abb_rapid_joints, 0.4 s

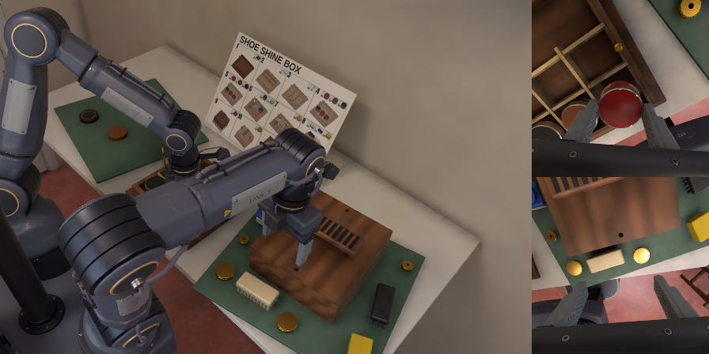R joints 10 -6 2 104 -20 81 1, 333 -334 1124, 0 0 -100, -10 -100 0, 80. L joints -37 35 7 106 -22 56 19, 351 -32 983, -1 0 -100, -63 -78 0, 53. Torso joints 530. Base. Camera -108 -627 1825, 55 44 -71, 66 -75 5
T_ROB_R: MoveAbsJ [9.5,-6.2,2.4,103.6,-19.8,80.6,1.5], vmax, fine, tool0;
T_ROB_R: g_MoveTo 80.0;
T_ROB_L: MoveAbsJ [-36.7,34.7,6.8,105.8,-22.2,56.1,19.1], vmax, fine, tool0;
T_ROB_L: g_MoveTo 52.6;
Set_torso [530.0];
Set_base [0.0,0.0,0.0];

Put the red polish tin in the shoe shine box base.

T_ROB_L: MoveAbsJ [-36.7,35.0,6.4,106.5,-22.8,54.7,19.4], vmax, fine, tool0;
T_ROB_L: g_MoveTo 42.6;
Set_base [0.0,-0.1,0.0];
